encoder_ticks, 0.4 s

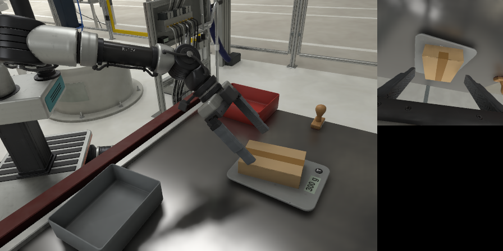R joints -40 80 64 64 -112 45 68, 363 753 91, 40 58 -71, -82 57 0, 128. Torso joints 179. Camera 896 529 512, -84 9 -54, 15 99 -7
1588,2956,2781,2776,776,2565,2817,128,179

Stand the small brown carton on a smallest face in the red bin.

1533,3024,2763,2642,793,2519,2759,128,179
